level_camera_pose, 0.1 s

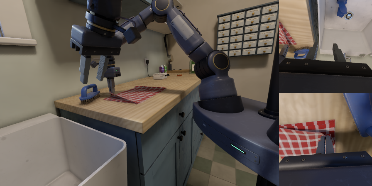R -159 132 670, 0 100 0, -84 0 54, 2. L -132 28 351, -41 87 29, -58 0 -81, 41. Camera 1095, -2 23 97, 100 8 0
R460533417500600500416500554002 L467507338459587529442500419041

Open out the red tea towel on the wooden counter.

R464526424500600500416500554004
